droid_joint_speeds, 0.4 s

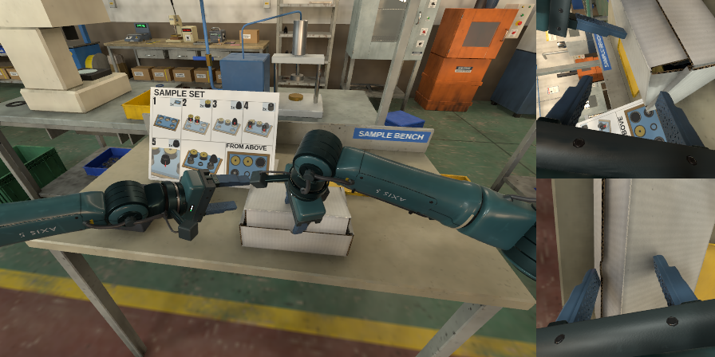R joints 77 18 -77 96 -120 87 -35, 513 2 110, 36 13 -92, 87 30 38, 63. L joints 75 64 -91 115 -116 8 -94, 519 128 150, 61 -73 -32, 4 42 -91, 74. Torso joints 363. Base. Head 7 36. Camera 116 11 487, 81 10 -58, 12 -99 0

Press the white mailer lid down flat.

[-0.03, -0.02, -0.02, -0.04, 0.02, 0.00, -0.01, 0.44, 0.00, 0.00, 0.00, 0.00, 0.00, 0.00, 0.00, 0.33, 0.000, 0.000, 0.000, 0.000, 0.00, 0.00]
